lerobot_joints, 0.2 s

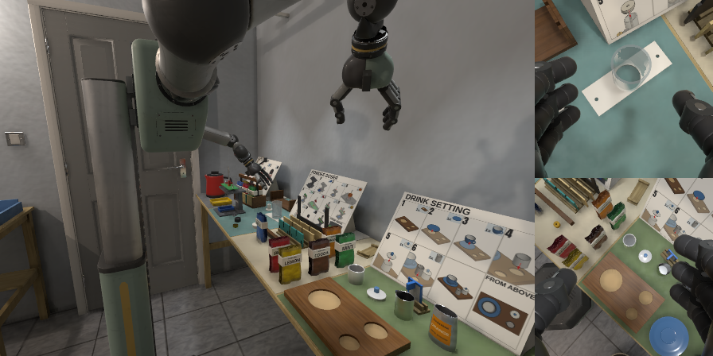R joints 110 103 -77 120 -83 29 162, 415 -423 1321, 45 45 -77, 71 -71 0, 79, tips 0 -49 145, 23 47 146, 0 47 147, -23 48 147. L joints 25 74 -44 95 -38 0 151, 565 403 988, 51 -35 -79, -58 -81 -2, 79, tips 0 51 145, 23 -45 147, 0 -46 147, -23 -45 147. Torso joints 906. Base. Camera -33 -860 1296, 42 89 -19, 90 -43 -1
{"right_j1.pos": 110.5, "right_j2.pos": 102.8, "right_j3.pos": -76.9, "right_j4.pos": 119.9, "right_j5.pos": -82.9, "right_j6.pos": 29.1, "right_j7.pos": 162.5, "right_grip.pos": 63, "right_thumb_x.pos": 0.0, "right_thumb_y.pos": -49.2, "right_thumb_z.pos": 144.9, "right_index_x.pos": 23.0, "right_index_y.pos": 47.5, "right_index_z.pos": 146.5, "right_middle_x.pos": 0.0, "right_middle_y.pos": 47.4, "right_middle_z.pos": 146.5, "right_ring_x.pos": -23.0, "right_ring_y.pos": 47.6, "right_ring_z.pos": 146.6, "left_j1.pos": 24.5, "left_j2.pos": 73.5, "left_j3.pos": -44.1, "left_j4.pos": 95.4, "left_j5.pos": -37.7, "left_j6.pos": -0.3, "left_j7.pos": 151.1, "left_grip.pos": 63, "left_thumb_x.pos": 0.0, "left_thumb_y.pos": 50.7, "left_thumb_z.pos": 145.4, "left_index_x.pos": 23.0, "left_index_y.pos": -45.5, "left_index_z.pos": 146.9, "left_middle_x.pos": 0.0, "left_middle_y.pos": -46.0, "left_middle_z.pos": 146.8, "left_ring_x.pos": -23.0, "left_ring_y.pos": -45.5, "left_ring_z.pos": 147.0, "t1.pos": 906.3, "forward.pos": 0.0, "left.pos": 0.0, "turn_left.pos": 0.0}

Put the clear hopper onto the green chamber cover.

{"right_j1.pos": 110.5, "right_j2.pos": 102.9, "right_j3.pos": -76.9, "right_j4.pos": 120.0, "right_j5.pos": -82.9, "right_j6.pos": 29.1, "right_j7.pos": 162.4, "right_grip.pos": 63, "right_thumb_x.pos": 0.0, "right_thumb_y.pos": -49.0, "right_thumb_z.pos": 144.8, "right_index_x.pos": 23.0, "right_index_y.pos": 47.4, "right_index_z.pos": 146.5, "right_middle_x.pos": 0.0, "right_middle_y.pos": 47.4, "right_middle_z.pos": 146.5, "right_ring_x.pos": -23.0, "right_ring_y.pos": 47.5, "right_ring_z.pos": 146.6, "left_j1.pos": 26.9, "left_j2.pos": 64.9, "left_j3.pos": -45.5, "left_j4.pos": 89.4, "left_j5.pos": -37.6, "left_j6.pos": -3.6, "left_j7.pos": 147.0, "left_grip.pos": 55, "left_thumb_x.pos": 0.0, "left_thumb_y.pos": 44.4, "left_thumb_z.pos": 145.5, "left_index_x.pos": 23.0, "left_index_y.pos": -43.9, "left_index_z.pos": 146.9, "left_middle_x.pos": 0.0, "left_middle_y.pos": -44.4, "left_middle_z.pos": 146.8, "left_ring_x.pos": -23.0, "left_ring_y.pos": -43.9, "left_ring_z.pos": 147.0, "t1.pos": 906.4, "forward.pos": 0.0, "left.pos": 0.0, "turn_left.pos": 0.0}
